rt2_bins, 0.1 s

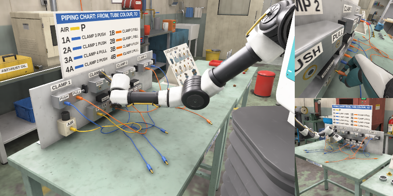R 520 -589 58, 40 -20 -89, -46 -89 -1, 0, tips 16 36 124, 16 58 126, 7 45 63, -10 43 56, -22 42 51. Base. Camera 394 428 528, -3 -92 -38, -100 3 1

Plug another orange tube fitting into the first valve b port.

0 129 128 128 128 128 128 255 128 128 128 128 128 128 128 128 128 128 128 128 128 128 128 128 128 128
